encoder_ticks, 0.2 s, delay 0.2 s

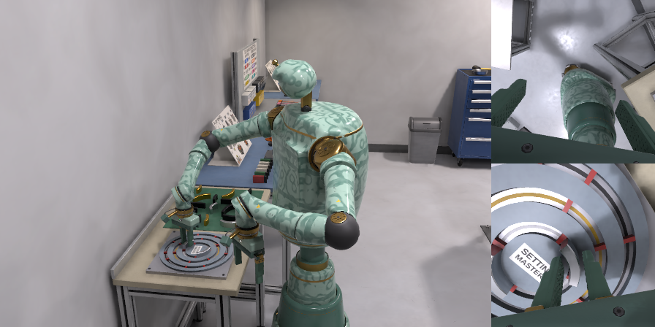R joints 76 29 -105 84 98 -78 48, 464 -155 891, 0 -1 -100, 58 -82 0, 25. L joints 56 69 -65 129 108 -109 108, 337 297 1023, 0 0 -100, 27 -96 0, 110. Torso joints 435. Base. Camera 634 1437 1804, -24 -91 -35, -96 26 -3
2913,2375,852,3008,3165,1159,2589,25,2682,2831,1305,3514,3280,807,3276,110,435,0,0,2048

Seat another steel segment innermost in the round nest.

2953,2455,834,3148,3160,1139,2771,25,2682,2831,1304,3515,3280,807,3277,110,435,0,0,2048
